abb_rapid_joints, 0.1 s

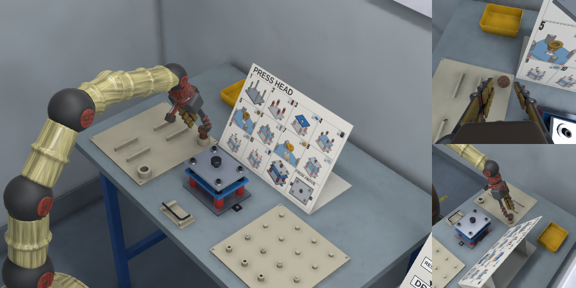R joints -4 15 25 74 0 40 0, 781 54 98, 43 3 -90, 8 -100 0, 50. Torso joints 49. Base. Camera -514 -1050 1470, 59 47 -65, 62 -79 -1
MoveAbsJ [-4.0,14.8,25.2,74.2,0.0,39.9,-0.3], vmax, fine, tool0;
g_MoveTo 50.0;
Set_torso [49.4];
Set_base [0.0,0.0,0.0];

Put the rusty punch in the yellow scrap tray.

MoveAbsJ [-4.0,15.3,25.3,73.9,0.1,39.6,-0.4], vmax, fine, tool0;
Set_base [-0.1,0.1,0.0];
